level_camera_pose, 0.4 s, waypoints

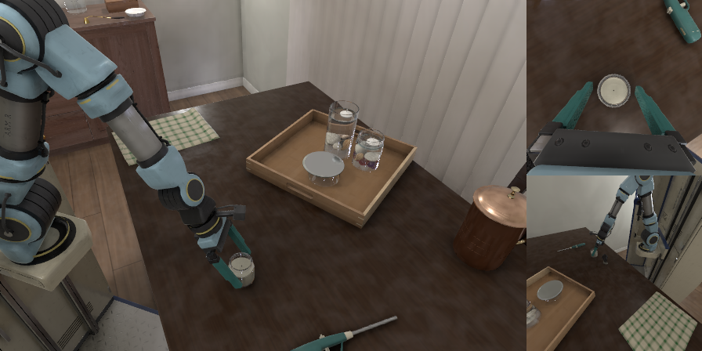R -49 693 496, 45 89 -8, -19 1 -98, 80. Camera 739, 0 65 76, 100 0 0
R488673374545589492481501402080

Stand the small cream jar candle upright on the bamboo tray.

R489679374545589491481500402080
